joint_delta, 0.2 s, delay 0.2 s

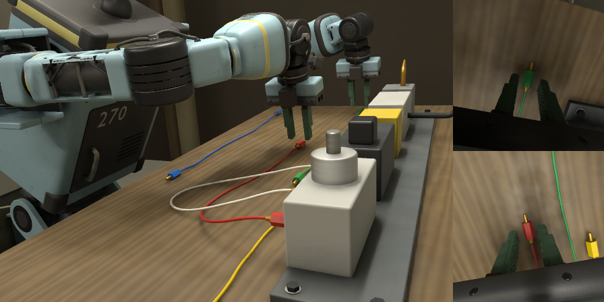R joints 119 4 -85 79 90 -85 -10, 518 79 35, 1 17 -98, 100 -9 0, 28. L joints 111 54 -72 79 73 -104 112, 580 446 35, 0 18 -98, 100 0 0, 28. Torso joints 364. Base. Camera 804 -784 263, -46 84 -27, 89 45 -9

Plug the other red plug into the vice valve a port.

R481502491506484514498500 L478503499503493520503500 B500500500
